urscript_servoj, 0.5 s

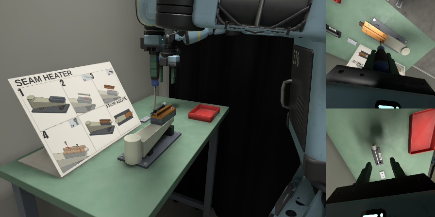R joints 103 35 -111 59 -77 78 -62, 578 -338 1009, -1 0 -100, -99 10 1, 52. L joints 102 5 -87 68 -88 94 -105, 502 -8 1107, 1 0 -100, -21 98 -1, 29. Torso joints 519. Base. Camera 206 681 1239, 34 -88 -33, -93 -36 1
servoj([1.7902, 0.6191, -1.9339, 1.0383, -1.3369, 1.3583, -1.0886]) # right
rq_move(134) # right
servoj([1.7725, 0.0912, -1.5221, 1.1909, -1.5274, 1.6444, -1.8282]) # left
rq_move(187) # left
set_torso([0.519])
set_base([0.000, 0.000, 0.0000])

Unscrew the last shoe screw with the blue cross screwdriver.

servoj([1.7971, 0.6217, -1.9329, 1.0428, -1.3381, 1.3597, -1.0864]) # right
servoj([1.7917, 0.1050, -1.5550, 1.2160, -1.4972, 1.6241, -0.6645]) # left
rq_move(255) # left
set_torso([0.518])
